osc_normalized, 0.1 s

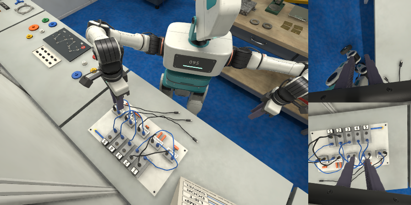R 469 -287 1217, 9 -6 -99, -68 -73 -2, 27. L 307 339 1056, -4 -8 -100, 91 -42 0, 27. Base. Camera 738 -84 1767, -48 -10 -87, -21 98 0

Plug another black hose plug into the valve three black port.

[-0.034, 0.065, -0.021, 0.033, 0.008, 0.105, 0.58, 0.000, 0.000, 0.000, 0.000, 0.000, 0.000, 0.57, 0.000, 0.000, 0.000]
